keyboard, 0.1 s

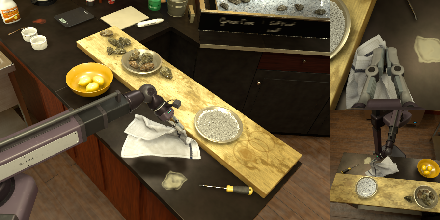R 123 959 824, 71 61 -36, -45 0 -89, 3. Camera 1093, 5 72 69, 100 -6 0

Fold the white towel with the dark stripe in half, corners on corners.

> d10 f2 s6 e2 j1 z2
